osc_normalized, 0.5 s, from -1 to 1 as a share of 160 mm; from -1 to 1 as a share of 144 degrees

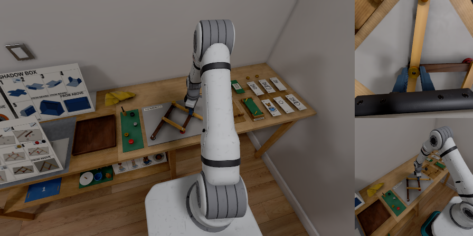R 575 -101 53, -1 -1 -100, -81 59 0, 24. Base. Head -14 53. Camera -4 132 803, 58 -14 -80, -24 -97 0

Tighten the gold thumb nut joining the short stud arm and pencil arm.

[0.000, 0.000, -0.002, 0.001, -0.001, -0.187, 0.67, 0.000, 0.000, 0.000, 0.000, 0.000]
